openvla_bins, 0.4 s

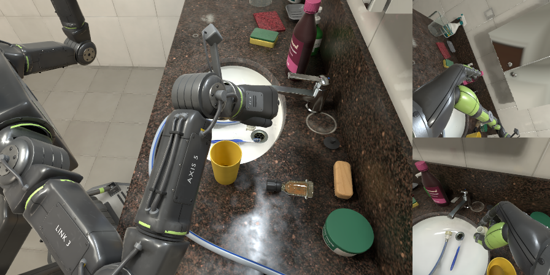R 101 -75 593, 3 1 100, 100 -1 -3, 4, tips 15 34 124, 16 61 125, 7 44 66, -10 41 59, -21 41 53. L -233 -472 692, 70 42 -58, -72 44 -54, 96, tips 15 12 123, 21 -106 124, 4 -106 125, -13 -107 122, -28 -104 102. Camera 1463, -5 -61 -79

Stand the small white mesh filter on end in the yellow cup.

104 152 91 183 124 120 1 128 128 128 128 127 128 128 128 128 128 128 128 128 128 129 128 128 128 128 128 128 255 128 128 128 128 128 128 128 128 128 128 128 128 128 128 128
